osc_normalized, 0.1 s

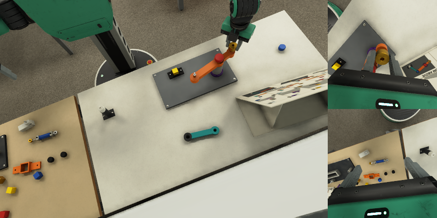R 399 -290 320, 0 0 -100, 0 100 0, 110. L 420 613 153, 0 0 -100, 70 71 0, 33. Camera 899 310 891, -36 -5 -93, 23 96 -14

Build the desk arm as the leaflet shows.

[0.000, 0.000, 0.000, 0.000, 0.000, 0.000, -1.00, 0.003, -0.002, 0.001, 0.000, 0.000, 0.000, 1.00]
